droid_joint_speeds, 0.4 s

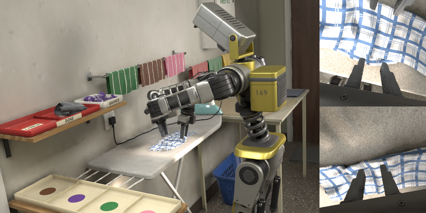R joints 76 6 -87 54 86 -92 -136, 499 -36 920, -21 -1 -98, 7 -100 -1, 30. L joints 72 7 -94 99 58 -88 97, 389 -45 918, 24 1 -97, 7 -100 1, 31. Torso joints 482. Base. Camera -519 1483 1513, 55 -80 -24, -84 -54 -10

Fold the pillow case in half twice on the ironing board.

[-0.03, -0.01, -0.01, -0.03, -0.02, 0.03, -0.02, 0.73, -0.02, -0.02, -0.02, -0.06, -0.02, 0.02, -0.02, 0.63, 0.000, 0.000, 0.000, 0.000]
